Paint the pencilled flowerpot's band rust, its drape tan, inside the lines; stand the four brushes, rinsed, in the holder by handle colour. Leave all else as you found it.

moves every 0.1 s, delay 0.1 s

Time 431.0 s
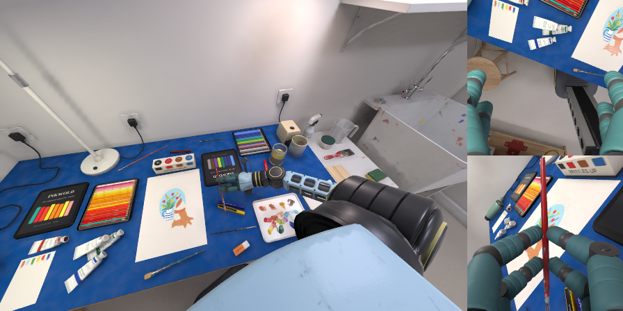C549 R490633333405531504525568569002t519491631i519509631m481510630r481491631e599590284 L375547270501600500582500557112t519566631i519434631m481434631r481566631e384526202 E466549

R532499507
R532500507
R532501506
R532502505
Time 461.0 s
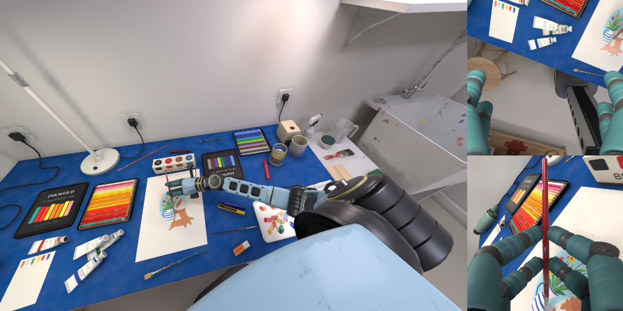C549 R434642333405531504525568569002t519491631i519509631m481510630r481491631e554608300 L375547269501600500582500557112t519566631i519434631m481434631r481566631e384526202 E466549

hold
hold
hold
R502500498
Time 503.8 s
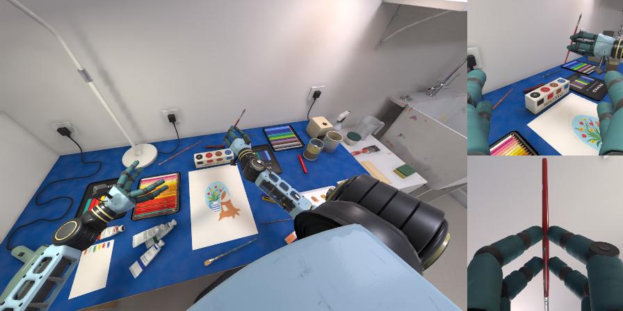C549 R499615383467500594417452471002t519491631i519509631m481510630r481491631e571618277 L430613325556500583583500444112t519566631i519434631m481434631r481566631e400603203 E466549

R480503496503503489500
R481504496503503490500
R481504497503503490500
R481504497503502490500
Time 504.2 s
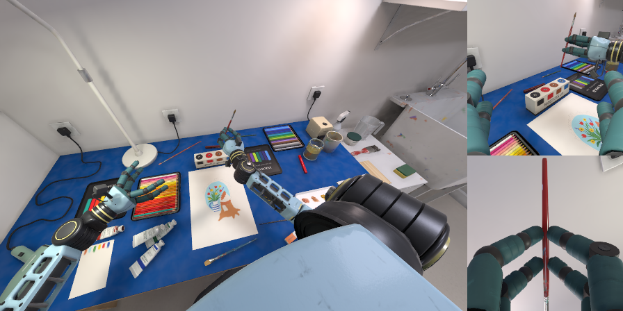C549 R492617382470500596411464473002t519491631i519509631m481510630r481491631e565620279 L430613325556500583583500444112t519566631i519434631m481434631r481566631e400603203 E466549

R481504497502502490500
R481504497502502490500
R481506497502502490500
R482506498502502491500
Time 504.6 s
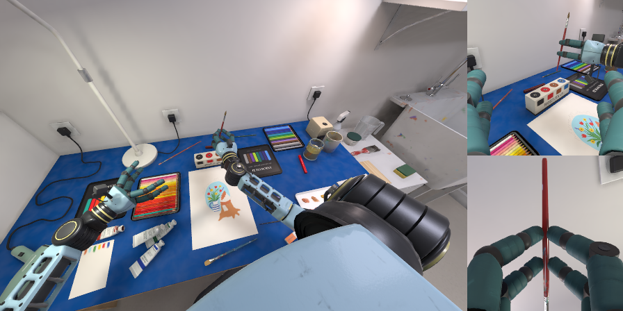C549 R486618382473501596406476474002t519491631i519509631m481510630r481491631e560621281 L430613325556500583583500444112t519566631i519434631m481434631r481566631e401603203 E466549

R482508498502502491500
R482507498502501492500
R481507498502501492500
R481507499502501493500
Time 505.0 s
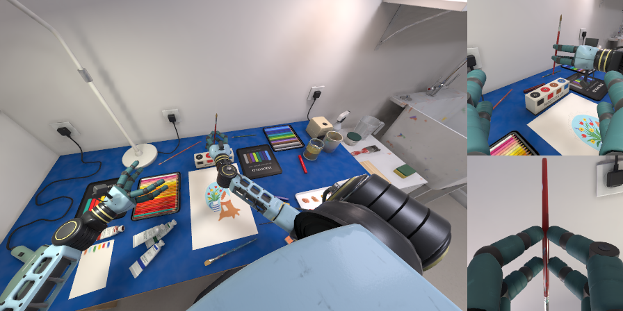C549 R480621381475501597404486476002t519491631i519509631m481510630r481491631e554621282 L430613325556500583583499444112t519566631i519434631m481434631r481566631e401603203 E466549

R482508500501501493500
R484512501501500494500
R486515501501499495500
R489518500501499496500
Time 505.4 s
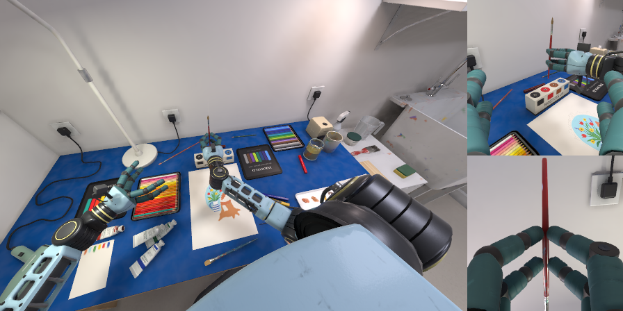C549 R474624382476501597403494476002t519491631i519509631m481510630r481491631e549621284 L430613325556500583583499444112t519566631i519434631m481434631r481566631e401603203 E466549

R492518500
R495515499500500498500
R497510500
hold
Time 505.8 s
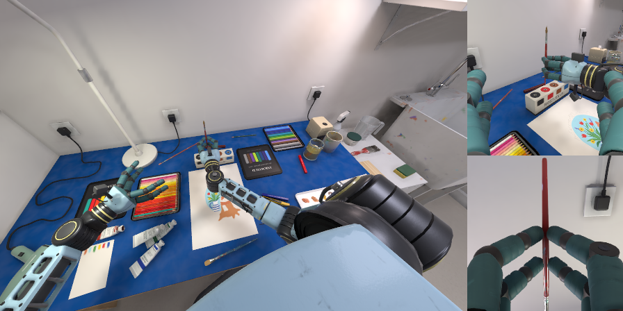C549 R471630382476501597403498476002t519491631i519509631m481510630r481491631e546621285 L430613325556500583583499444112t519566631i519434631m481434631r481566631e401603203 E466549

hold
hold
R501500499
hold
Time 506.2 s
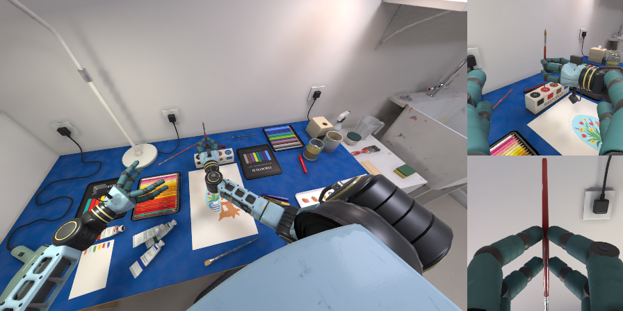C549 R470631382476501597403498476002t519491631i519509631m481510630r481491631e546621285 L430613325556500583583500444112t519566631i519434631m481434631r481566631e401603203 E466549

hold
R501500500
R502501500
R504502500
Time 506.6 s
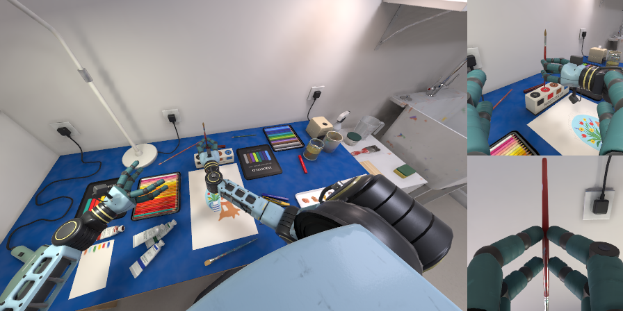C549 R470631382476502597403498476002t519491631i519509631m481510630r481491631e546621285 L430613325556500583583499444112t519566631i519434631m481434631r481566631e401603203 E466549

R504503500
R504503500
R502503500
R501503500
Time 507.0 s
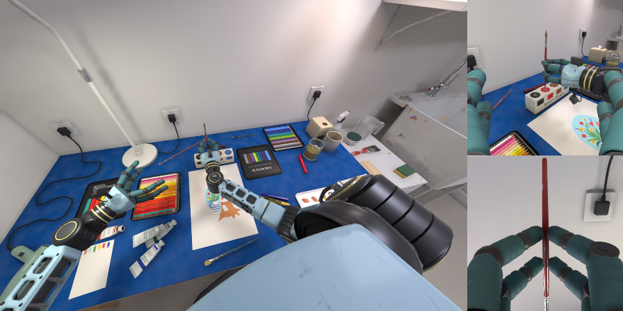C549 R471632382476502597403498476002t519491631i519509631m481510630r481491631e547621285 L430613325556500583583500444112t519566631i519434631m481434631r481566631e401603203 E466549

R501502500
hold
R501500499
hold
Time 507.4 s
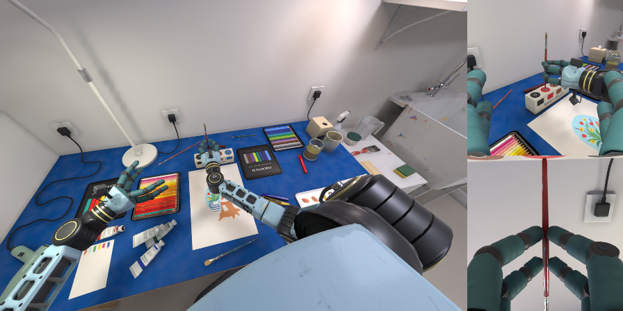C549 R472633383476502597403498476002t519491631i519509631m481510630r481491631e547621285 L430613325556500583583499444112t519566631i519434631m481434631r481566631e401603203 E466549

hold
hold
R500499499
R500500498
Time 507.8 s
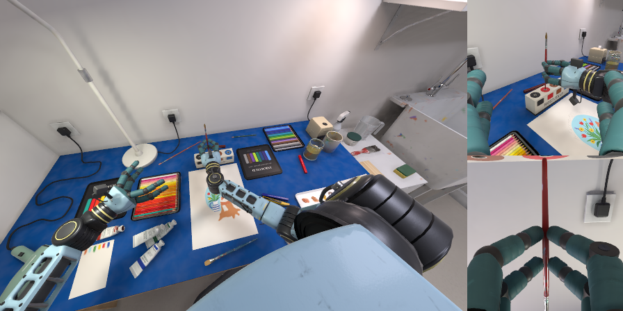C549 R471633382476502597403498476002t519491631i519509631m481510630r481491631e547621285 L430613325556500583583499444112t519566631i519434631m481434631r481566631e401603203 E466549

R500501499
R501503499
R501504499
R500506499
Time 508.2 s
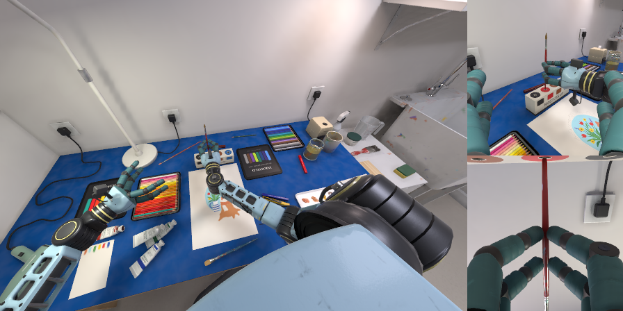C549 R471634382476502597403498476002t519491631i519509631m481510630r481491631e547621285 L430613325556500583583500444112t519566631i519434631m481434631r481566631e401603203 E466549

R500506499
R500506499
R501506499
R501506500
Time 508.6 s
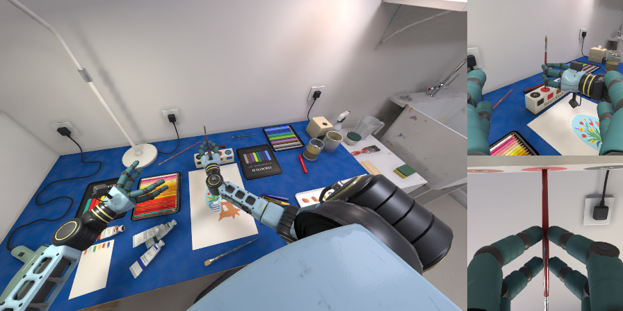C549 R471636382476501597403498476002t519491631i519509631m481510630r481491631e546621285 L430613325556500583583499444112t519566631i519434631m481434631r481566631e401603203 E466549

R501507500
R501506499
R501507499
R501507499
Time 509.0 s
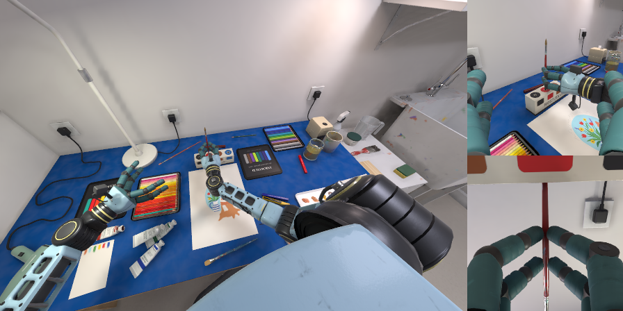C549 R471638382476501597403498476002t519491631i519509631m481510630r481491631e546621286 L430613325556500583583499444112t519566631i519434631m481434631r481566631e401603203 E466549

R502507499
R501506499
R501506499
R500505500
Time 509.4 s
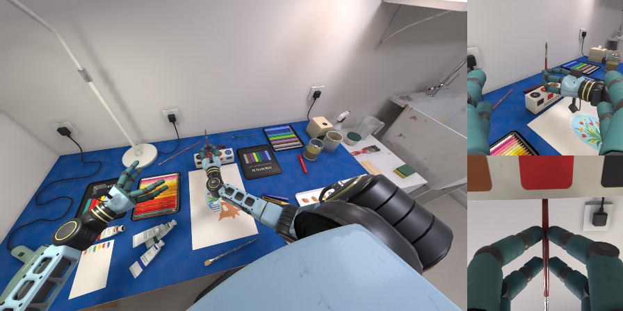C549 R471641382476501597403498476002t519491631i519509631m481510630r481491631e546621286 L430613325556500583583500444112t519566631i519434631m481434631r481566631e401603203 E466549

R500504499
R501504499
R501504499
hold
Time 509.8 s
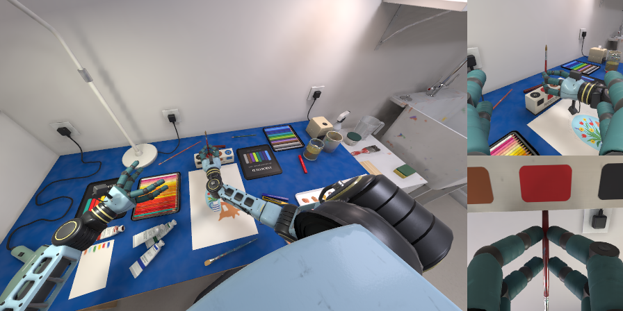C549 R471643382476502597403498476002t519491631i519509631m481510630r481491631e545621287 L430613325556500583583499444112t519566631i519434631m481434631r481566631e401603203 E466549

hold
hold
R501501499
R501502499
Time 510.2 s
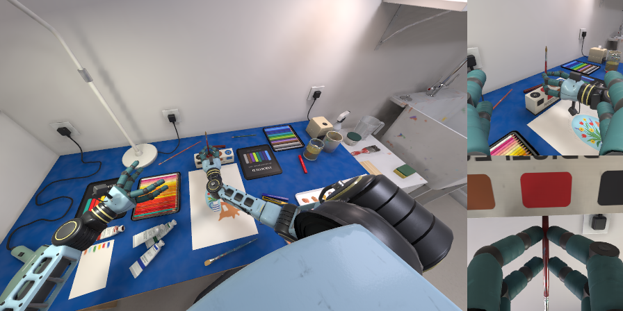C549 R471643382476502597403498476002t519491631i519509631m481510630r481491631e545621287 L430613325556500583583499444112t519566631i519434631m481434631r481566631e401603203 E466549

R501503499
R501503500
hold
Rt500503499i500493497m500496498r500504499
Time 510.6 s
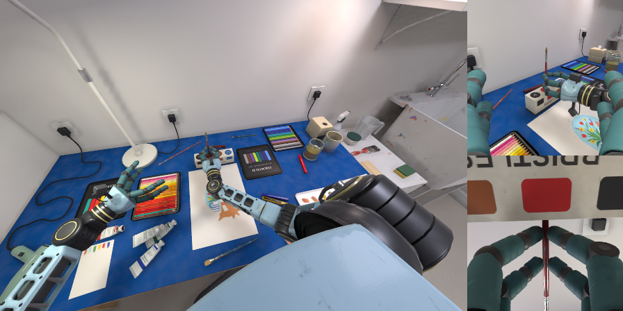C549 R471644382476502597403498476002t519491631i519509631m481510630r481491631e545620287 L430613325556500583583499444112t519566631i519434631m481434631r481566631e401603203 E466549

Rt500501499i500498499m500499499r500501499
Rt500499500i500501500m500501500r500499500
Rt500497500i500503500m500503500r500497500
Rt500495500i500505500m500505500r500495500
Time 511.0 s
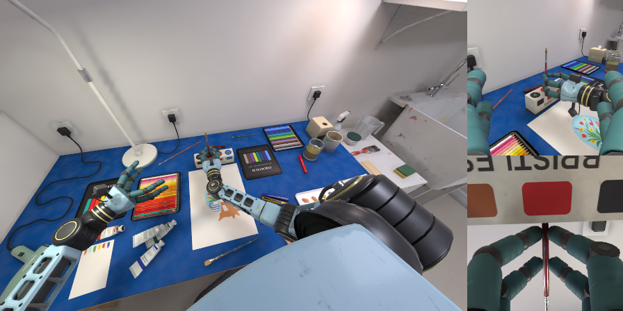C549 R471644382476502597403498476004t519490631i519510631m481511630r481490631e545620287 L430613325556500583583500444112t519566631i519434631m481434631r481566631e401603203 E466549

Rt500492500i500507500m500508501r500493500
Rt500495500m500504501r500495500
Ri500503500
hold
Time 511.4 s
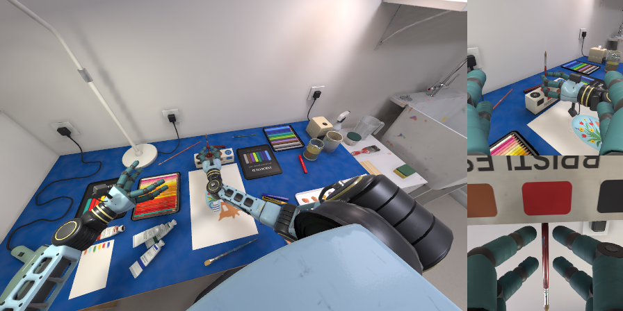C549 R471644382476502597403498476017t519483631i519517631m481517631r481484631e545620287 L430613325556500583583499444112t519566631i519434631m481434631r481566631e401603203 E466549

hold
hold
hold
hold
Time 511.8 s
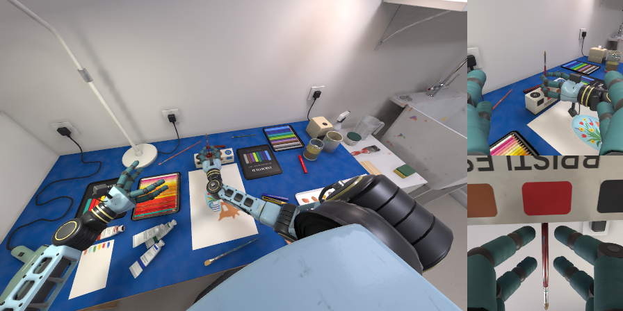C549 R471645382476502597403498476018t519483631i519517631m481517631r481483631e545620287 L430613325556500583583499444112t519566631i519434631m481434631r481566631e401603203 E466549

hold
R502499496
R503499493
R504498489
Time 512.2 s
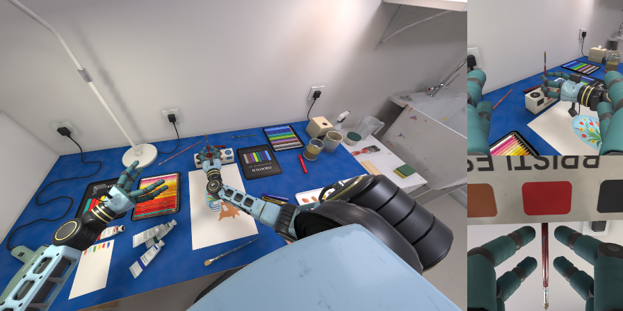C549 R471644381476502597403498476018t519483631i519517631m481517631r481483631e546621286 L430613325556500583583499444112t519566631i519434631m481434631r481566631e401603203 E466549

R505496485
R506494481
R507492478
R507490477
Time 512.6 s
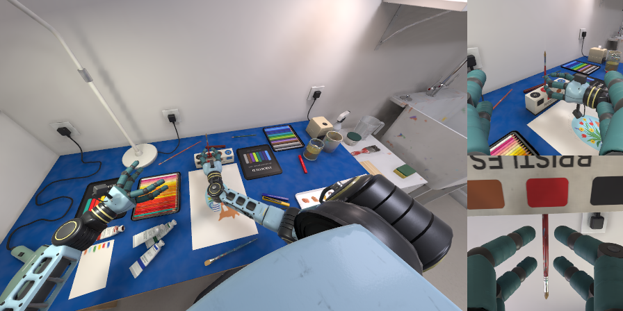C549 R473643376476502597403498476018t519483631i519517631m481517631r481483631e549622282 L430613325556500583583499444112t519566631i519434631m481434631r481566631e401603203 E466549

R505488478
R504488481501500500500
R504489485
R503492490
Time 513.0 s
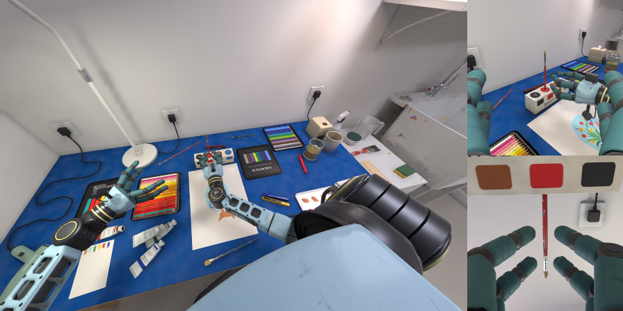C549 R474640369476502597403498476018t519483631i519517631m481517631r481483631e553622277 L430613325556500583583500444112t519566631i519434631m481434631r481566631e401603203 E466549

R503494494
hold
R501498498
hold
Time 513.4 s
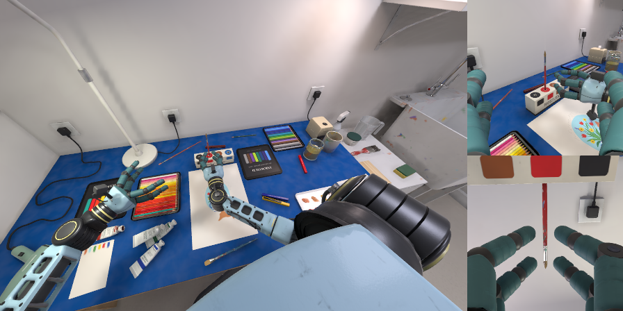C549 R475638368476502597403498476018t519483631i519517631m481517631r481483631e554622276 L430613325556500583583499444112t519566631i519434631m481434631r481566631e401603203 E466549

hold
hold
L501499499
R501494500e499495501 L501494499e500495501
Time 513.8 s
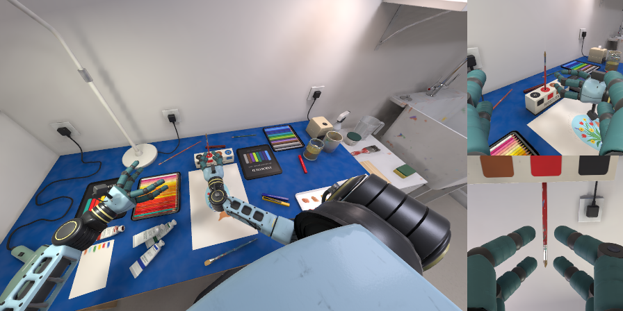C549 R475638367476501597403498476018t519483631i519517631m481517631r481483631e554622276 L430613325556500583583500444112t519566631i519434631m481434631r481566631e401603203 E466549

R501486500e499487501 L501486499e500487501
R501476499e499479501 L501477499e500478501
R501470499e500474500 L501470499e499473501
R501467499e500473500 L501467499e498471501
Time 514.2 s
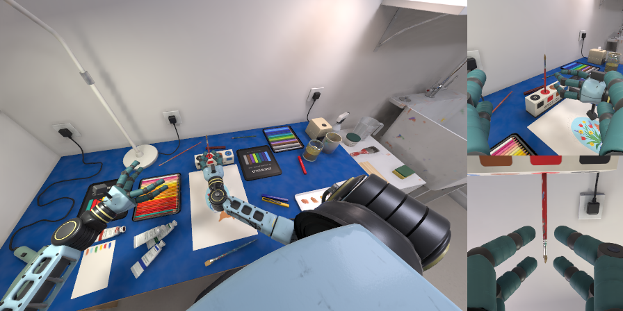C549 R472631361475501597403498475018t519483631i519517631m481517631r481483631e551615271 L427606319555500583583499445112t519566631i519434631m481434631r481566631e398595196 E466549

R501469500e499473500 L501469500e499472501
R501472500e499473501 L501472500e500473501
R501478500e498473501 L501477500e502475501
R501486499
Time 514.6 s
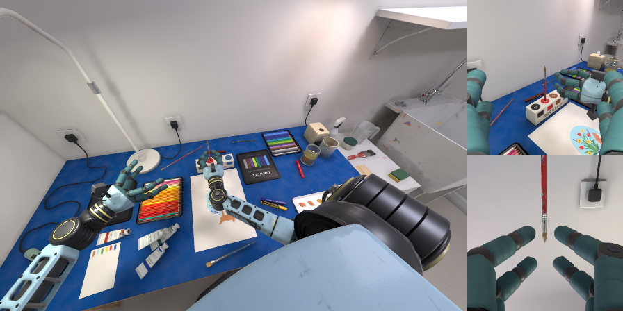C549 R473631366476501597403498476018t519483631i519517631m481517631r481483631e552616274 L428607323556500583583500444112t519566631i519434631m481434631r481566631e398596201 E466549

hold
hold
hold
Rm500501500
